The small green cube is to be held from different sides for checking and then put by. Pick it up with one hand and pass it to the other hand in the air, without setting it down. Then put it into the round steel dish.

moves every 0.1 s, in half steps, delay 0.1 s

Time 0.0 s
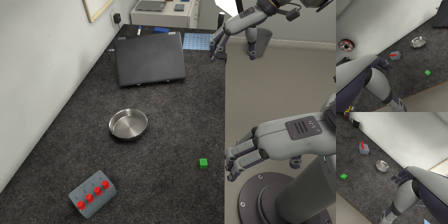C548 R550594395502600500400502508105t516488636i528615637m505616638r482616634 L544591300503600502600498494105t517512636i528385637m506384638r482384634

hold
Rm500499500
Rm500481500r501490502
Rm500458495r504459498
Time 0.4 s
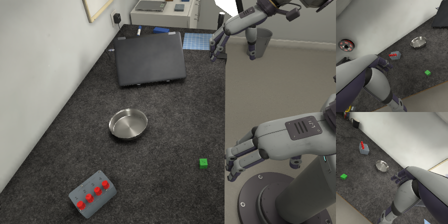C548 R550594395502600500400502508105t516488636i528615637m506611638r483614634 L544591300503600502600498494105t517512636i528385637m505384638r482384634

Rm500436476r506431479
Rm500442461r505433459
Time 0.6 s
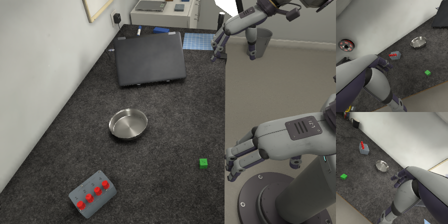C548 R550594395502600500400502508089t516488636i528615637m505572632r486573631 L544591300503600502600498494105t517512636i528385637m505384638r482384634

Rr503460465
Rr501484475
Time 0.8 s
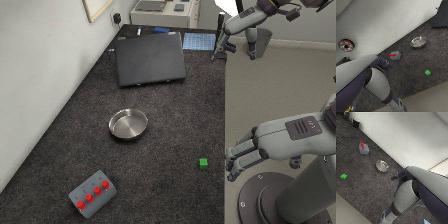C548 R550594395502600500400502509073t517488636i528615637m505540604r489536601 L544591300503600502600498494105t517512636i528385637m505384638r482384634

Rm500497495r500495488
Rr500497492
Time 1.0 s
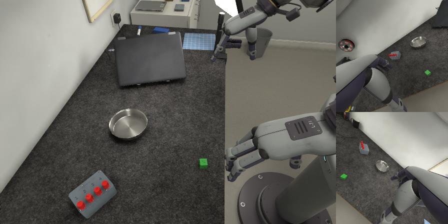C548 R550594395502600500400502509072t517488636i528615637m505537599r489532592 L544591300503600502600498494105t517512636i528385637m505384638r482384634

Lm500501500
Lm500519500r501510502
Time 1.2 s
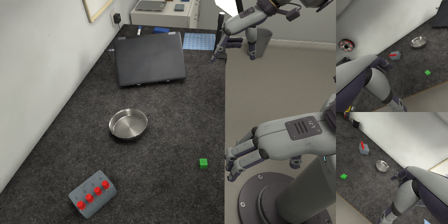C548 R550594395502600500400502508072t517488636i528615637m506537599r489531589 L544591300503600502600498494105t517512636i528385637m505385638r482384634

Lm500542495r504541499
Lm500564476r506569479
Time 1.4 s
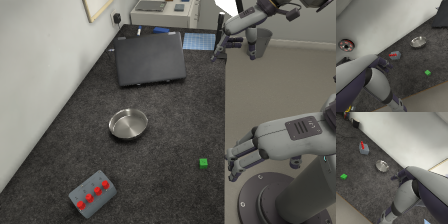C548 R550594395502600500400502508072t517488636i528615637m506537599r489531588 L544591300503600502600498494100t517512636i528385637m505405638r484399636

Li500501500m500558461r505568459
Lr503540464
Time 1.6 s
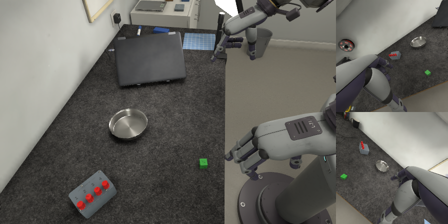C548 R550594395502600500400502508071t517488636i528615637m506537599r489530588 L544591300503600502600498494078t517512636i528385637m505450617r488453616

hold
Lm500503495r500505490
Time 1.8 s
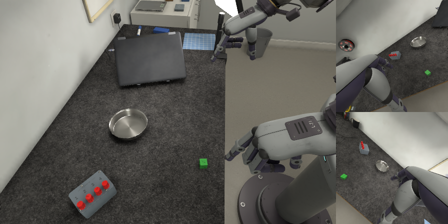C548 R550594395502600500400502508071t517488636i528615637m505537599r489530588 L544591300503600502600498494071t517512636i528386637m506462600r489466597

Ri500499500 Li500501500r500503491
R495510489500494500500t500506501i499494501 Lt500494501i499509501
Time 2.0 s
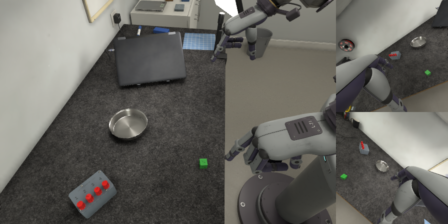C548 R550594395502600500400502508071t517488636i528614637m506537599r489530588 L544591300503600502600498494071t517512636i528386637m506463599r489468592

R487524475500484500500t500511501i499488501 Lt500489501i499514501
R483536462500476500500t500512501i499486501 Lt500487501i499514501
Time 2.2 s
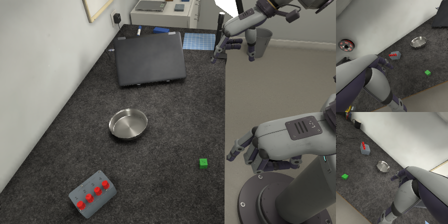C548 R549596392502600500400502503062t517494637i528608638m505537599r489530588 L544591300503600502600498494061t517506637i527395638m505463599r489469588

R481542453498470501500t500512500i499489500 Lt500488500i499512500
R479544450498466501500t500512500i499490500 Lt500489500i499511500
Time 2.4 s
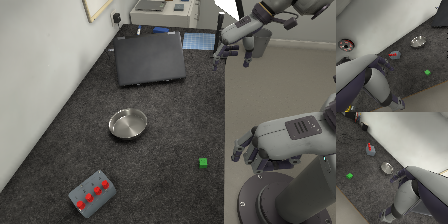C548 R547601387502600500400502492050t517501637i527599639m506537599r489530588 L544591300503600502600498494048t517498637i527403639m505463599r489469588

R480542452500464500500t500511500i499490500 Lt500488500i499510500
R480540452498464501500t500512500i499490500 Lt500488500i499511500
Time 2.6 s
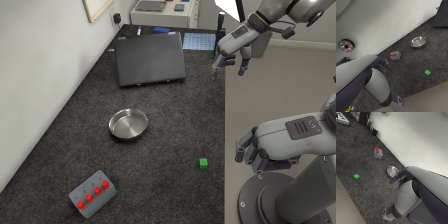C548 R545604383502600500402502482042t517507637i526595639m505537599r489530588 L544591300503600502600498494041t517493637i526408638m506463599r489469588

R480538452498464501500t499500500i500501500 Lt500490500i500505500
R479538453499464503500t500511499i499490499m500499497r500500498 Lt500497500i500504500
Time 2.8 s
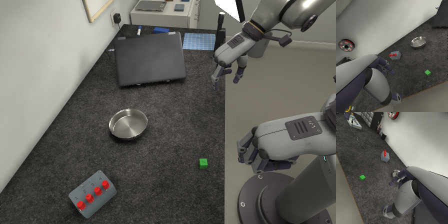C548 R542609376501600500406501465033t517514637i526589639m506537599r489530588 L544591300502600502600498494028t517484637i526415639m506463599r489469588

R479538454501464502500t500501500i500497500m500499500r500501500 Lt500498500
R480536456500464500500t500503500i499496500r500500501 Lt500502500
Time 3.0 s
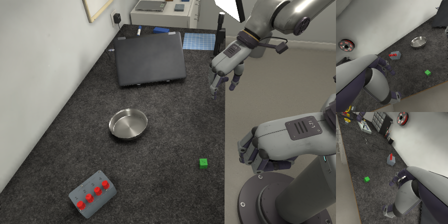C548 R539614371501600500412501453026t516518637i526585638m506536597r489531587 L544591300502600502600498494027t517483637i525416639m505463599r489469588

R483536457498464501500t500509499i499489498m500500499r500500499 Lt500494499i499508498m500501498r500501498
R483538457498464501500t500501500i500499500m500501500r500500501 Lt500498500i500501500m500501500r500501500
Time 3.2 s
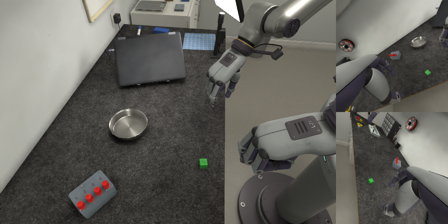C548 R537617366500600500419500442024t516519637i525583638m506536598r489531588 L544591300502600502600498494025t517483637i525419638m506463599r489469588

R481538458498464501500i500502500 Li500499500
R482538460498464501500m500500501r500500501 Lm500500501r500500501
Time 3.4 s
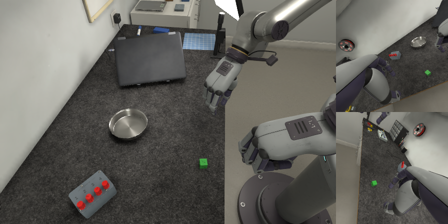C548 R535622361500600500427500431023t516519637i525582638m505537598r489531588 L544591300502600502600498494022t517481637i525419638m505464599r489470588

R481538458500464500500 Li500498500
R481540458500464500500t500499500
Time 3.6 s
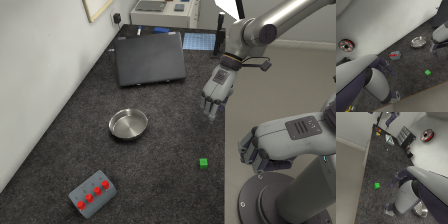C548 R534625358500600500435500424026t516518637i525584638m506537598r489531589 L544591300502600502600498494023t517481637i525418638m506464599r489470588

R481540458498464501500
R480544456498464501500
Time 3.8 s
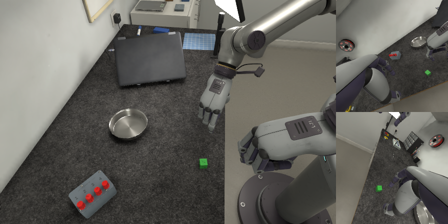C548 R531630352500600500449500414026t516518637i525584638m506536598r489531589 L544591300502600502600498494024t517481637i525417638m506464599r489470588

R481546453498466501500
R481550453498466501500
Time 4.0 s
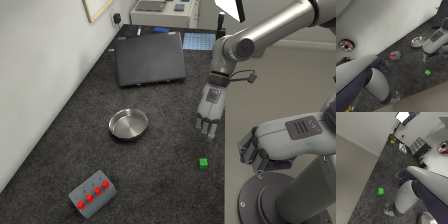C548 R530634348500600500458500409026t516518637i525584638m505536598r489531589 L544591300502600502600498494024t517481637i525417638m506464599r489470588

R483552457500468500500
R487550464500476500500
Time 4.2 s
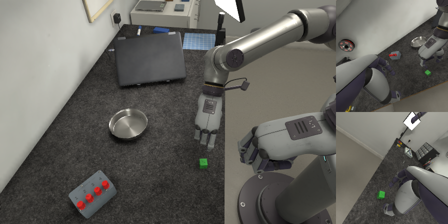C548 R527641341500600499473499404026t516518637i525584638m505536598r489531589 L544591300502600502600498494024t517481637i525417638m506464599r489470588

R488544472498488501500
R492532484
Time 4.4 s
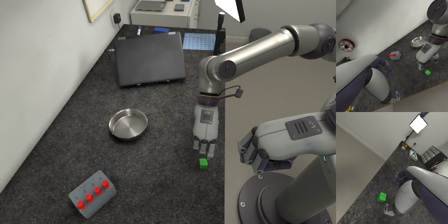C548 R526646338500600499478499402026t516518637i525584638m506536598r489531589 L544591300502600502600498494024t517481637i525417638m505464599r489470588

hold
R497502499500500500500
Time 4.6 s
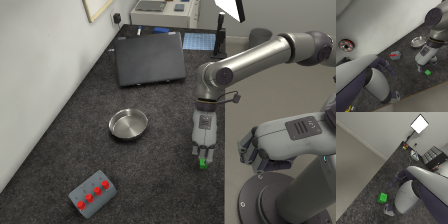C548 R526648337500600499478499402026t516518637i525584638m506536598r489531589 L544591300503600502600498494024t517481637i525417638m505464599r489470588

hold
R500500500
